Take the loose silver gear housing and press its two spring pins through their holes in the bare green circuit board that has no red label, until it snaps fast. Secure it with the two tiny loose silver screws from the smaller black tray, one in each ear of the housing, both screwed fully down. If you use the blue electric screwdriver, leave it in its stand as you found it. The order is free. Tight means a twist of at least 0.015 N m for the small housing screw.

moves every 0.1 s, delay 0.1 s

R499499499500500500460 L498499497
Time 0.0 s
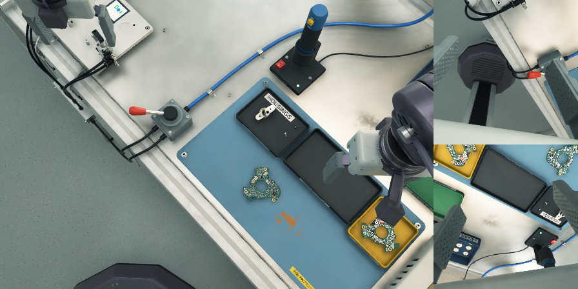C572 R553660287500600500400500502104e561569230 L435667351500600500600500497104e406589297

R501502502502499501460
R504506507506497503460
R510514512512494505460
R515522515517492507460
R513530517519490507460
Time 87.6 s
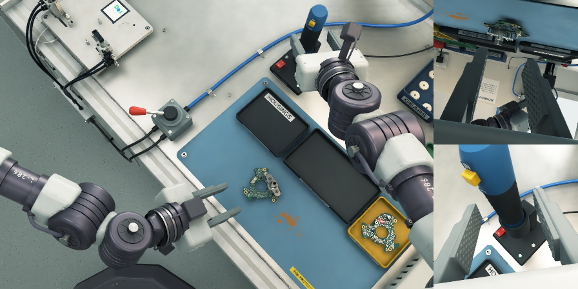C572 R541677359488550586599500513060e565614243 L506700287574553540452500588040e396645292

R503492467
R501495479
R500497491
hold
hold
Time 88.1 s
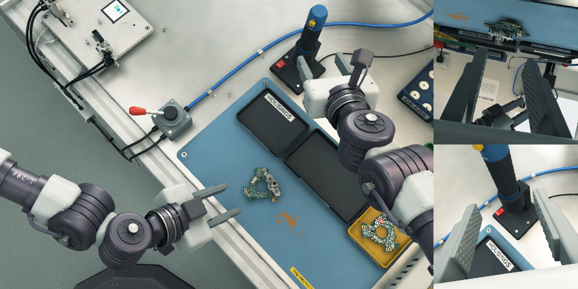C572 R542674347488549586599500514060e568611231 L506700287574553541452500588040e396645292

hold
hold
hold
hold
hold
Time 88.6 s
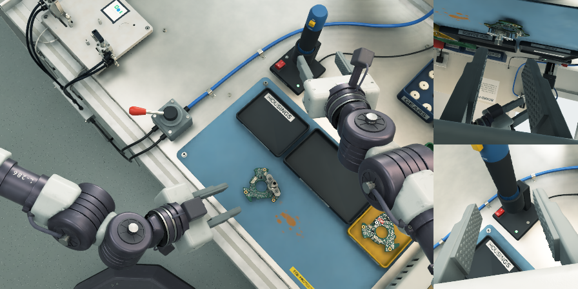C572 R542674347488550586599501514060e568611231 L506700287574553541452500588040e396645292

hold
hold
hold
hold
hold
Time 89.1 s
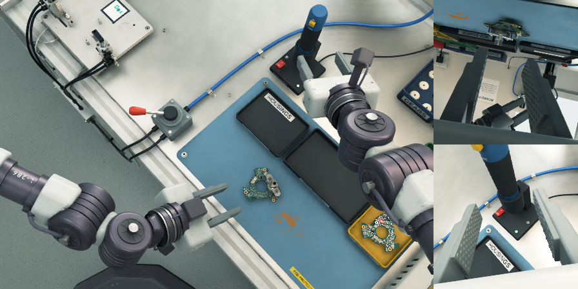C572 R542674348488550586599501514060e568611231 L506700287574553541452500588040e396645292

done
